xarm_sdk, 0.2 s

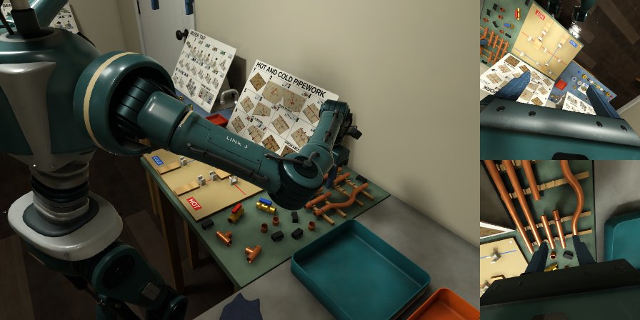R 448 -474 101, 0 0 -100, -40 -92 0, 48. L 416 1 511, 0 0 -100, 0 100 0, 110. Base. Camera -301 -658 683, 70 43 -58, 53 -85 1
right.set_servo_cartesian([448.1, -474.3, 101.1, 179.8, 0.1, -23.5])
right.set_gripper_position(372)
left.set_servo_cartesian([416.5, 1.2, 510.8, -180.0, 0.0, -180.0])
left.set_gripper_position(850)
base.move(0.0, 0.0, 0.0)

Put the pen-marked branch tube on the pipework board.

right.set_servo_cartesian([448.3, -474.3, 86.3, 179.8, 0.0, -23.5])
right.set_gripper_position(237)
left.set_servo_cartesian([416.5, 1.3, 510.8, -180.0, 0.0, -180.0])
